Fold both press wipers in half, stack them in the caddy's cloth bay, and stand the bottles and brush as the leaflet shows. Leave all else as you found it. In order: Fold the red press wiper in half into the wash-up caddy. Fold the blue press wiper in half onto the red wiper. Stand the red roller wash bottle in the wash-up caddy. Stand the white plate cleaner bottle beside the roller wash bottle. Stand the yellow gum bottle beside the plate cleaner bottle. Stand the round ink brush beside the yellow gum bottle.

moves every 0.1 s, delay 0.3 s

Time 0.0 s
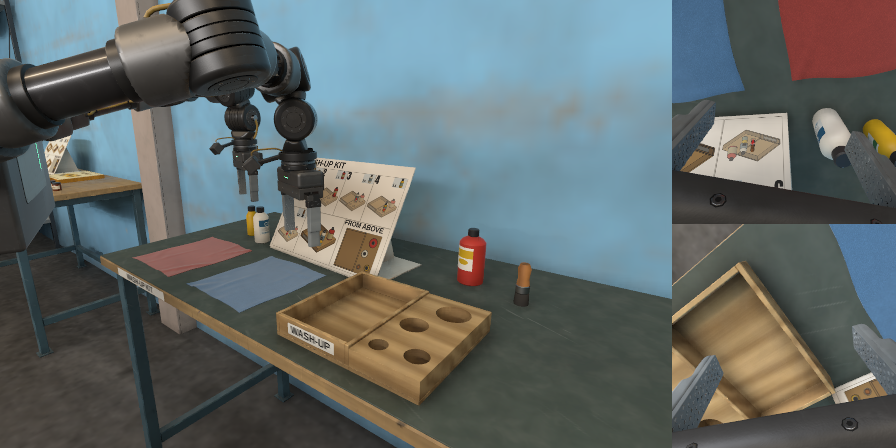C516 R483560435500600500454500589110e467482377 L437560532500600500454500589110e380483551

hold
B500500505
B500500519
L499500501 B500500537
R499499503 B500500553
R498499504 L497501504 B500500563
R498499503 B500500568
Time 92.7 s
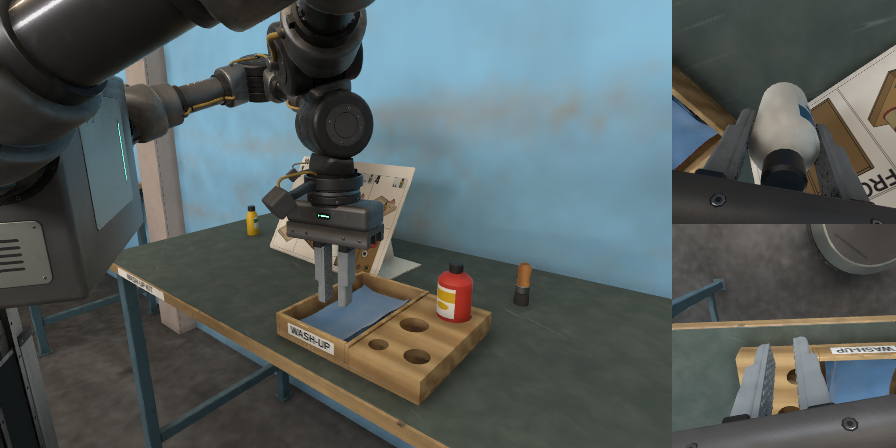C516 R499560363500600500415500552017e504470309 L498572477500600500512500599047e452481517

B500500421
B500500426
B500500433
B500500441
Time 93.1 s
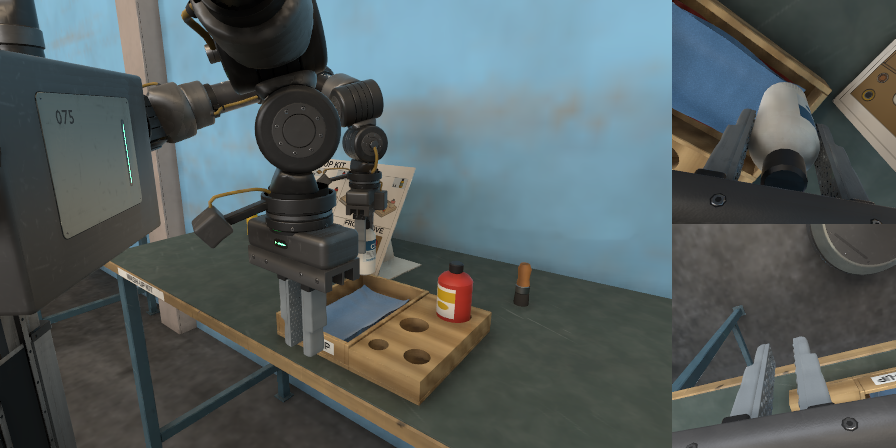C516 R490560337500600500429500570017e483470284 L516572448500600500534500594047e480481498

B500500449
B500500460
R500500501 B500500472
L500500502 B500500483
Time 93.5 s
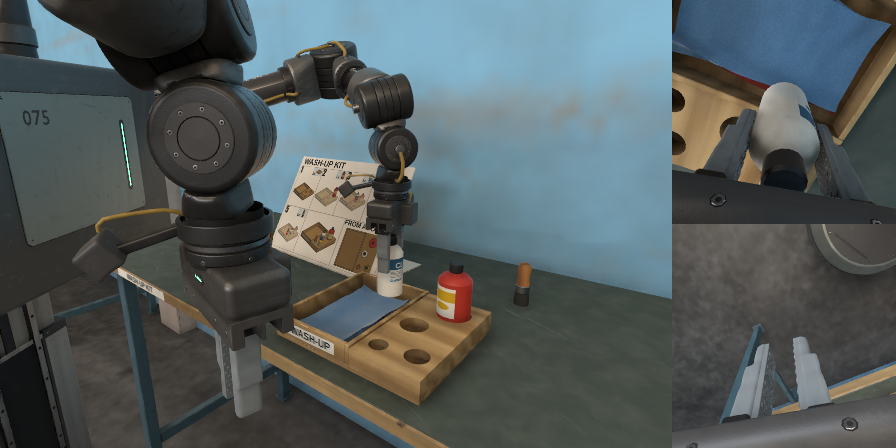C516 R479560318500600500444500583017e460470266 L525572422500600500552500586047e500481477

R501500502 L499500503
hold
hold
L500499500
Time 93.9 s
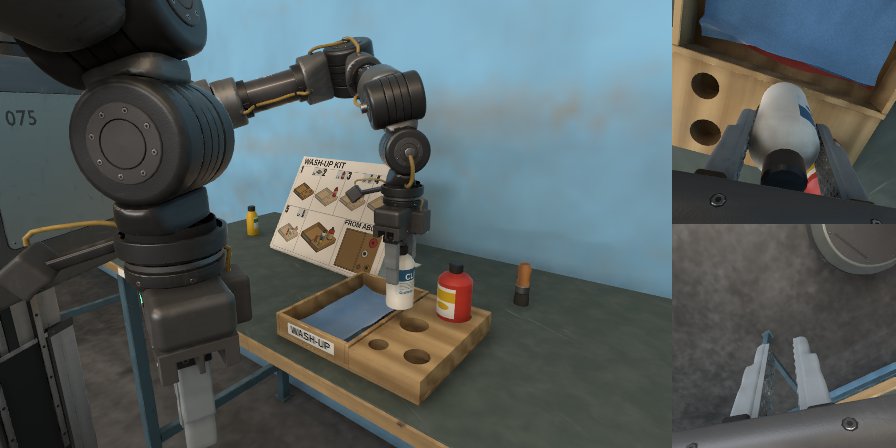C516 R473560312500600500450500587017e449470260 L527572412500600500558500582047e508481466

hold
hold
L500499500
hold
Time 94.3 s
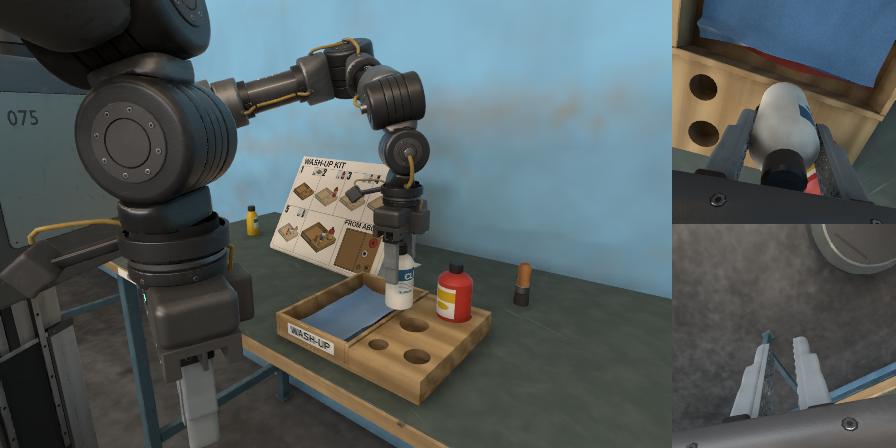C516 R474560312500600500450500586017e449470260 L527572413500600500558500582047e508481466

hold
hold
hold
L502500497
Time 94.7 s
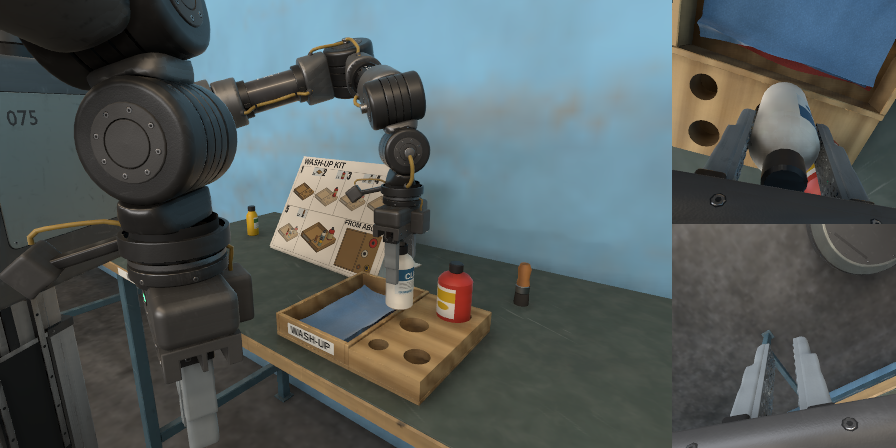C516 R474560312500600500450500586017e449470260 L527572413500600500558500582047e508481466

L506502494500499500500
L509503490
L512504487500498500500
L513505486500498500500
L511507488500497500500
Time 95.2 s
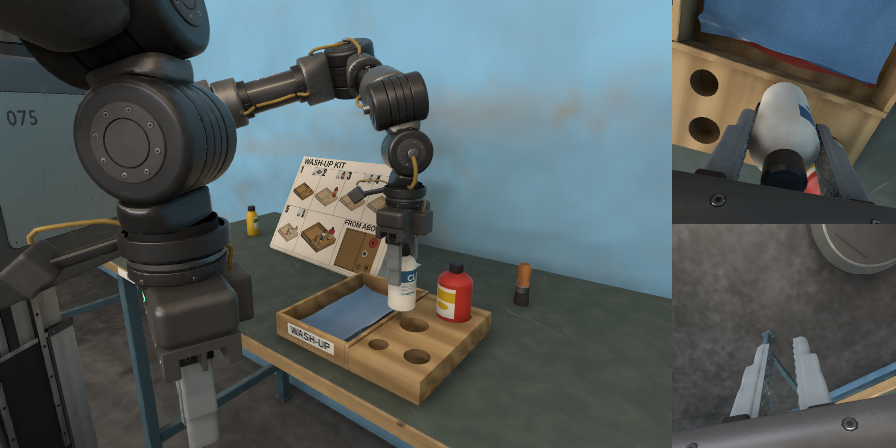C516 R474560312500600500450500586017e449470260 L528573411500600500557500582047e508481465

L507508493
L503508497
L500507500
L499505500
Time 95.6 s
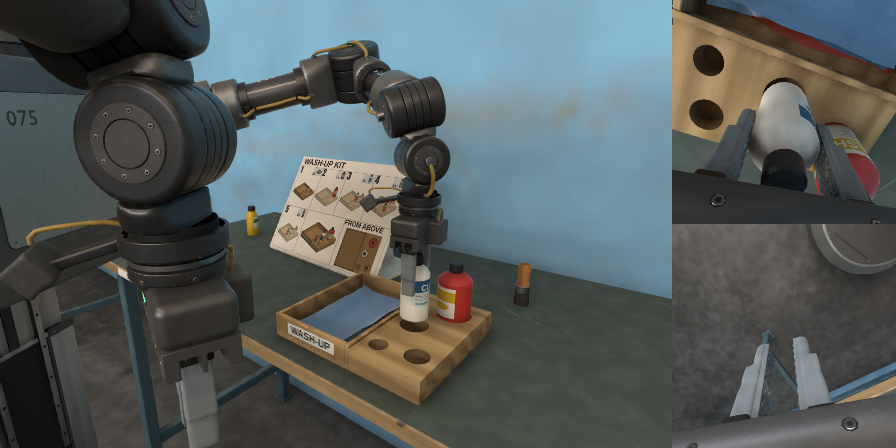C516 R474560312500600500450500586017e449470260 L533575406499600500554500584047e510483459

L499503500
hold
hold
hold
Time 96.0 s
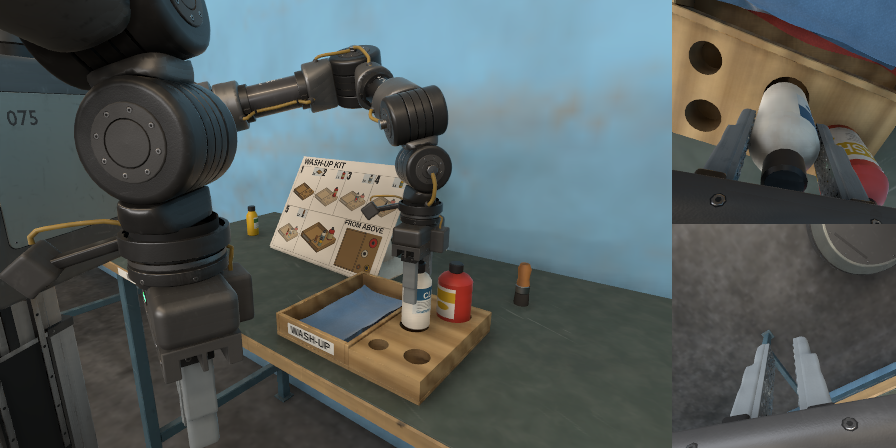C516 R474560312500600500450500586017e449470260 L533578406500600500554500584047e511486458

L499499502
L498500503
L498500503
hold
hold
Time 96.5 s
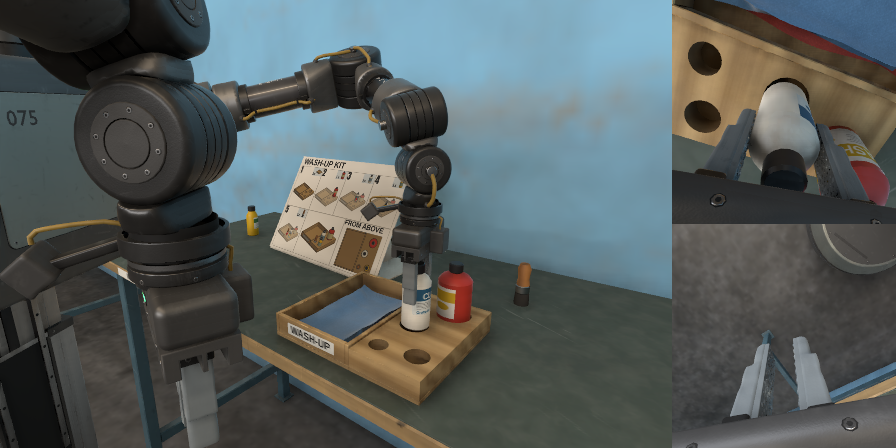C516 R474560312500600500450500586017e449470260 L533578406500600500554500584047e511486458

L500499500
hold
L500500500
L500502500
L500504500
L500504500
L500504500
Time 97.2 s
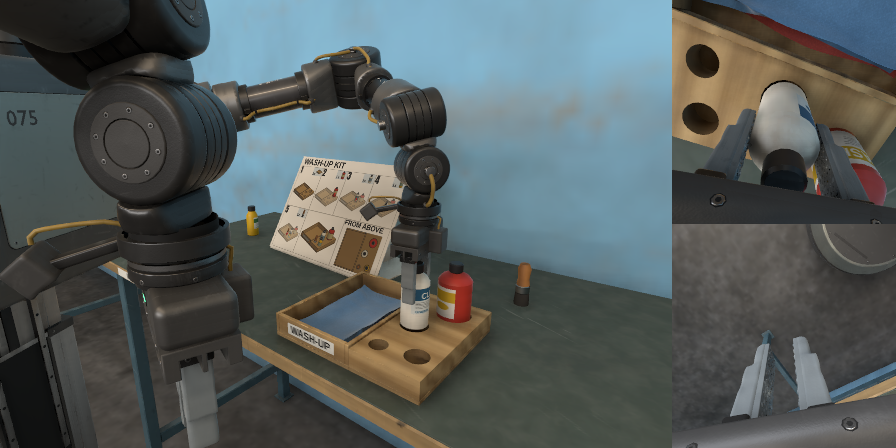C516 R474560312500600500450500586017e449470260 L533578407500600500554500584047e511486459

L500504500
L500503500
hold
hold
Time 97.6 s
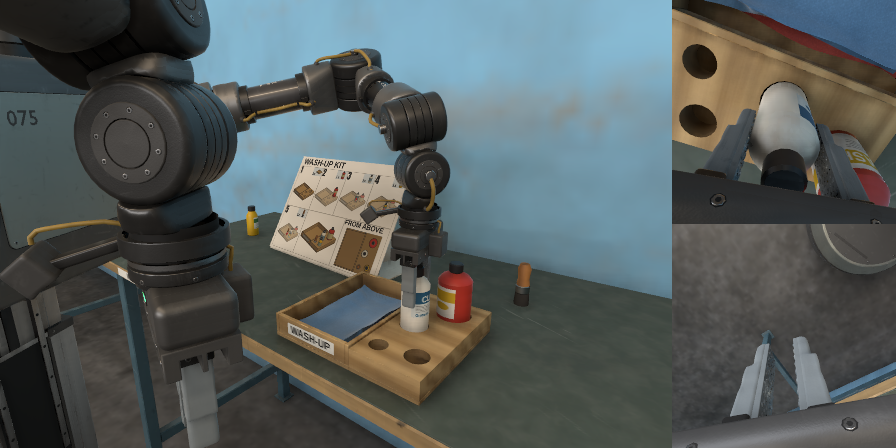C516 R474560312500600500450500586017e449470260 L533580407500600500554500584047e511487459

hold
L500503500
L500506500
L499508500
L500508500
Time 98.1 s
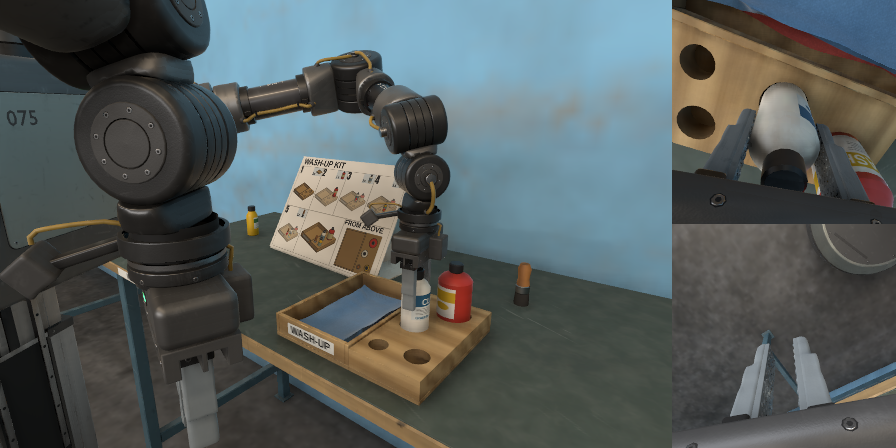C516 R474560312500600500450500586017e449470260 L533581407500600500554500584047e511488458

L500508500
L500508500
L499507500
L499505500
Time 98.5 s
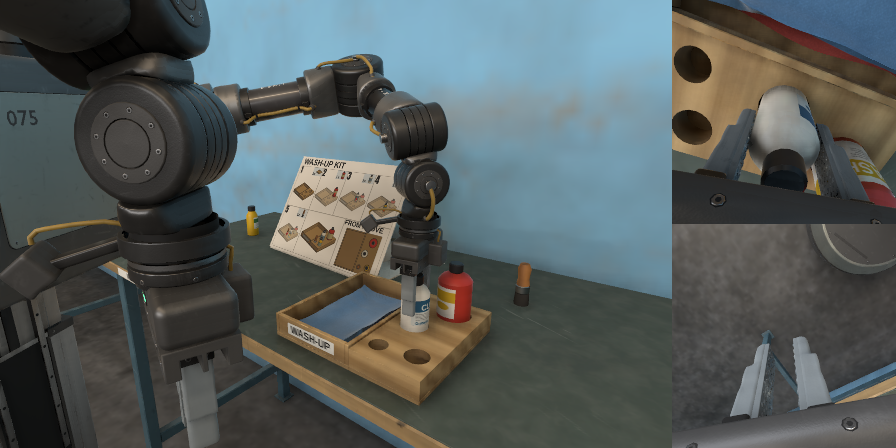C516 R474560312500600500450500586017e449470260 L533584407500600500554500584047e512490458

hold
hold
L500502500500500500514
hold
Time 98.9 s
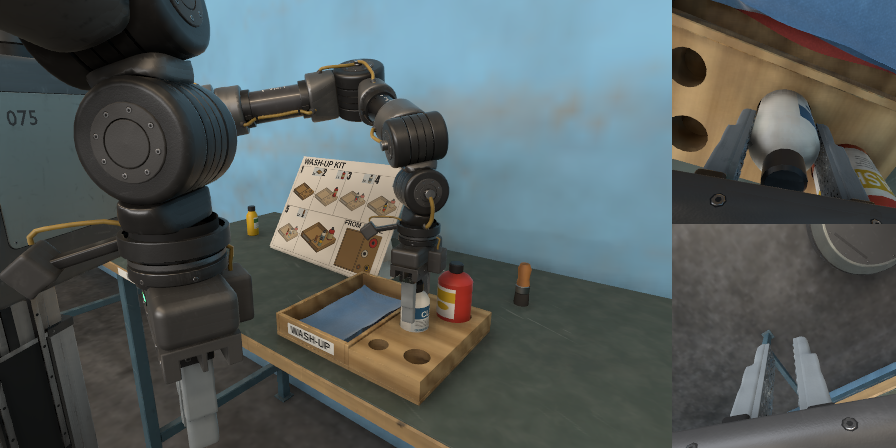C516 R474560312500600500450500586017e449470260 L533587407500600500554500584047e512492458

hold
hold
hold
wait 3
L499496500
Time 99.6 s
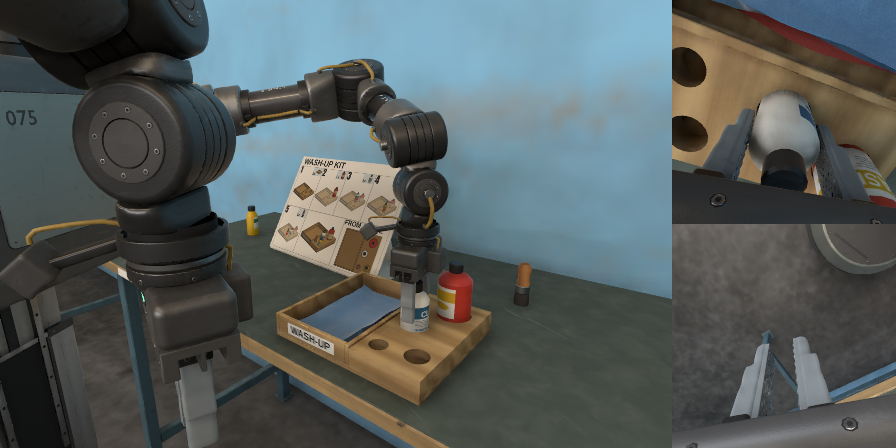C516 R474560312500600500450500586017e449470260 L533587407500600500554500584056e512492458

L499492500e499492500
L500486500e498488501
L500481500e497486501
L500476500e496484502
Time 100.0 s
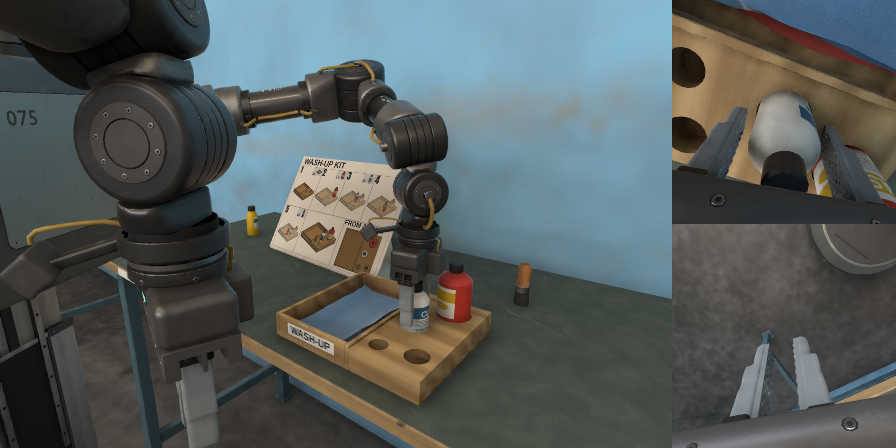C516 R474560312500600500450500586017e449470260 L533587407500600500554500584061e512492458

L499470500500502500500
L500467500500504500500
L500468501500506500500
L499474508500510500500
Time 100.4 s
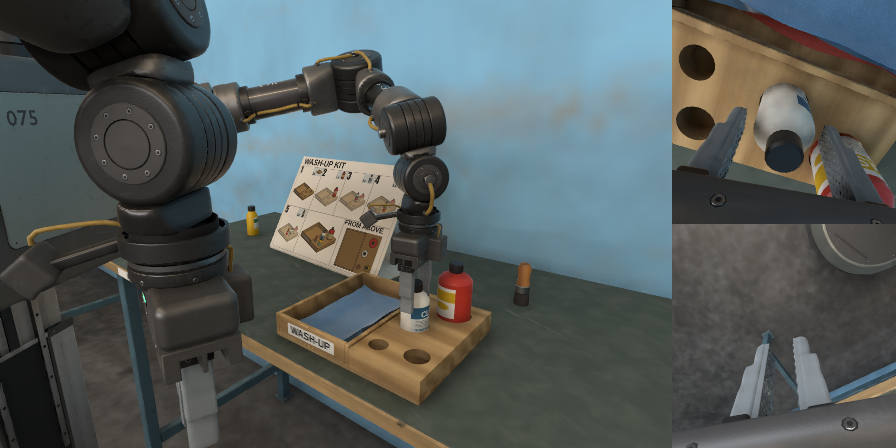C516 R474561312500600500450500586017e449470260 L533580407500600500554500584061e511487458

L495482521500515500500
L492490534500517501500
L490493544500517501500e487491540
L490495545500514500500e485493539
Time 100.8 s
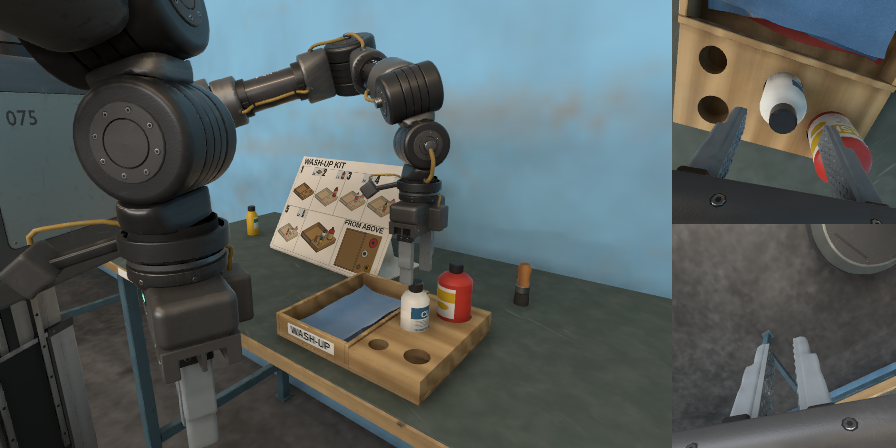C516 R474560312500600500450500586017e449470260 L533568408501600500561500579061e508479461

L491497540500511500500
L492498531500508500500
L495498523501506500500
L497499515501504500500
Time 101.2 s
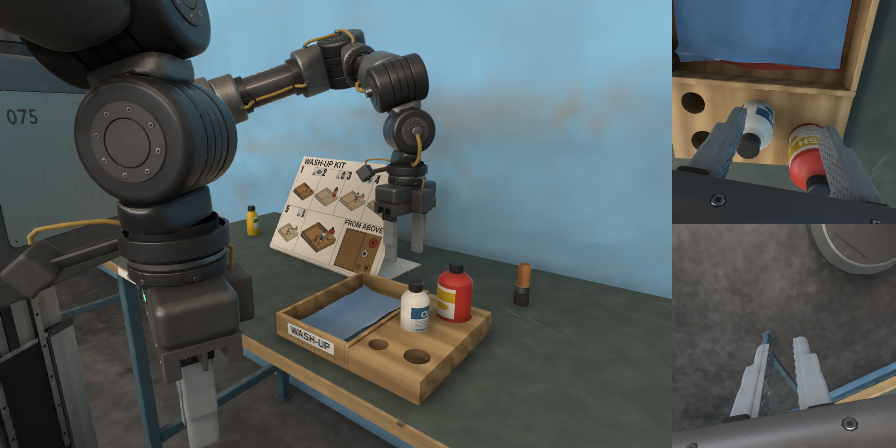C516 R474560312500600500450500586017e449470260 L530565423500600499577500564061e504476475

hold
hold
hold
hold
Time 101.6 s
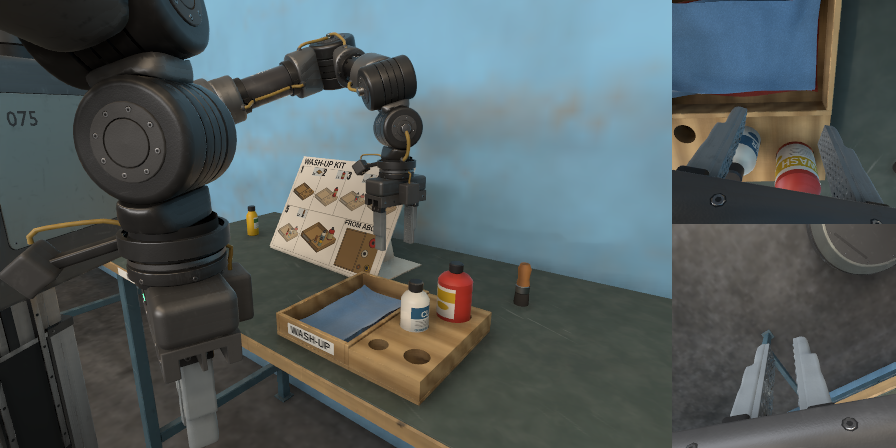C516 R474560312500600500450500586017e449470260 L527564433500600500582500557061e500476484

B500500506
B500500517
B500500530
L500501503 B500500542
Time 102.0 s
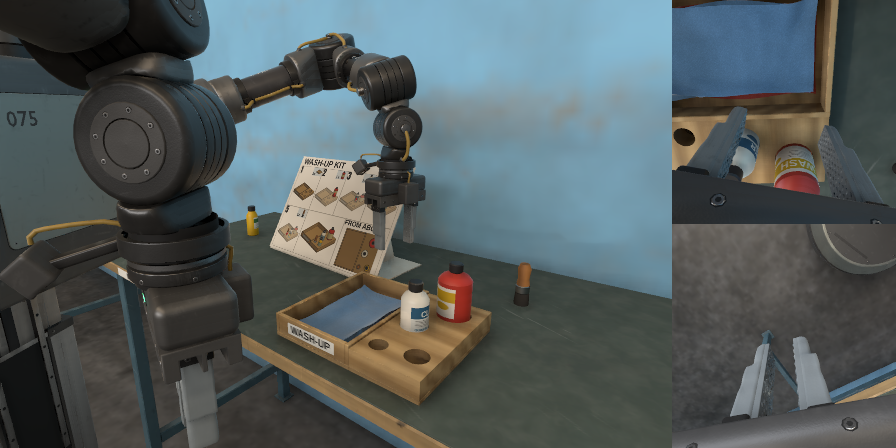C516 R474560312500600500450500586017e449470260 L527564433500600500583500556061e500476484

R501499503 B500500553
L499500502 B500500562
B500500569
L499499501 B500500575
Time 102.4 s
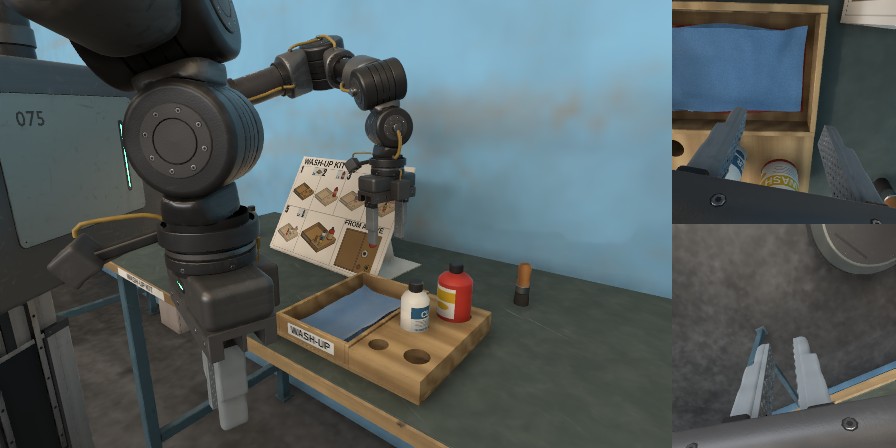C516 R479560319500600500443500582017e458470265 L523564444500600500578500562061e492476493

B500500579
B500500581
B500500580
B500500578
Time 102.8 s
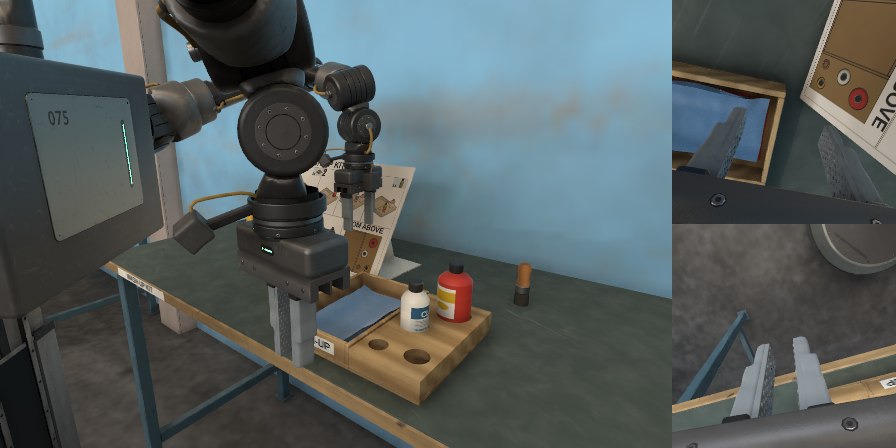C516 R492560342500600500426500568017e487470288 L507564473500600500562500578061e462476517

B500500573
B500500568
L500500499 B500500560
B500500551
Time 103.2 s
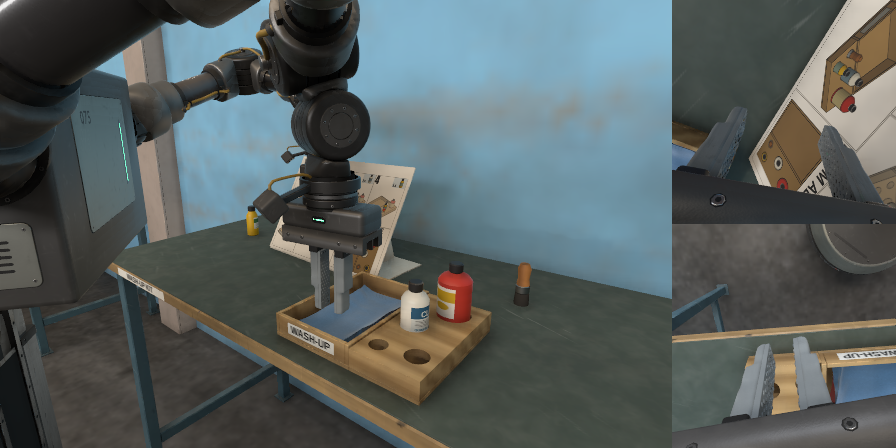C516 R500560368500600500413500549017e507470314 L484564499500600500543500590061e430476531

B500500539
L501500499 B500500526
R500501498 B500500514
R501501497 L502499498
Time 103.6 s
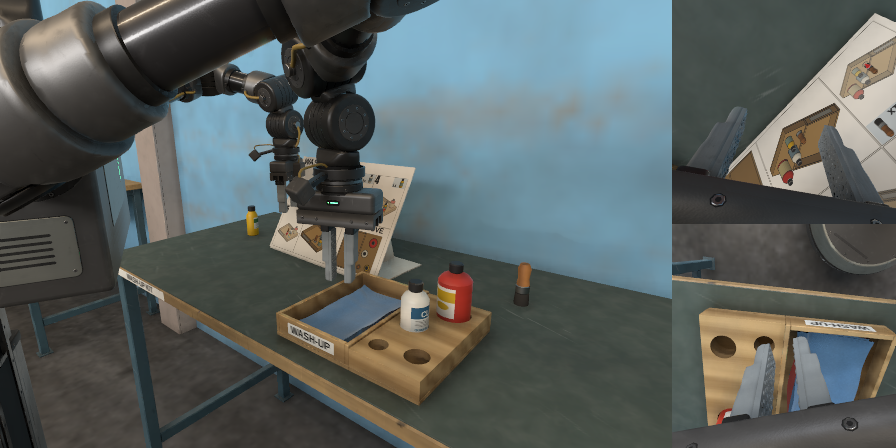C516 R501560386500600500406500535017e515470330 L466564513500600500528500596061e412476535

hold
hold
hold
hold
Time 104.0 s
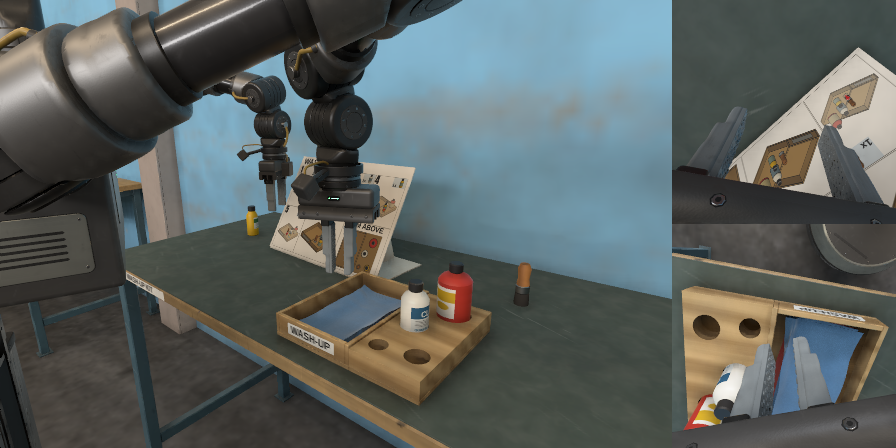C516 R501560391500600500405500530017e518470336 L459564517500600500523500597061e405476536

L497500505
L494500510
L490501518
L486502524
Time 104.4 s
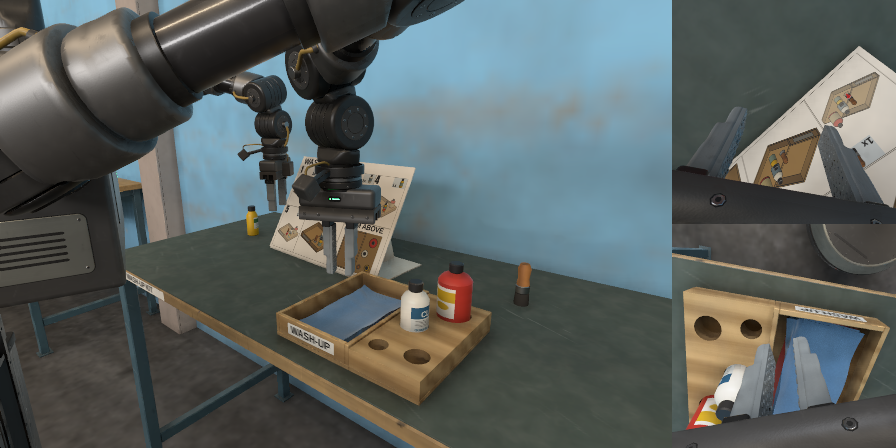C516 R501560391500600500405500530017e518470336 L460564517500600500524500597061e405476536

L483502531
L481502536500499500500
L479502539e474504508
L478502538e475503507
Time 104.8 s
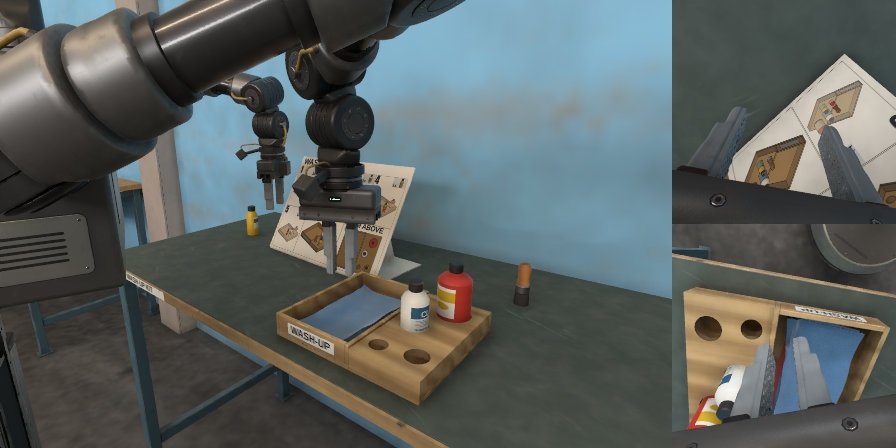C516 R501561391500600500405500530017e518470336 L456565523500600500524500597061e400477538

L479502537e477504506
L479503538e478506506
L479504539e481507505
L480505538e483506504
